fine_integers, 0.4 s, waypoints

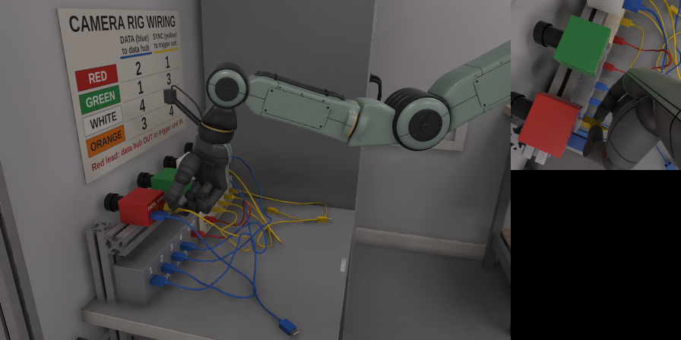R 707 489 163, 13 71 -69, 21 -70 -68, 0, tips 23 43 128, 24 69 131, 8 54 76, -13 51 68. Camera 197 963 512, 53 -77 -36, -83 -56 0
70701,48884,16330,-23401,-1884,-2605,0,2285,4293,12819,2442,6875,13064,801,5390,7593,-1333,5137,6759

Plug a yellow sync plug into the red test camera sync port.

71856,49368,16616,-23349,-1993,-2632,0,2578,6641,11465,2936,4576,11464,802,5357,7621,-1332,5210,6784
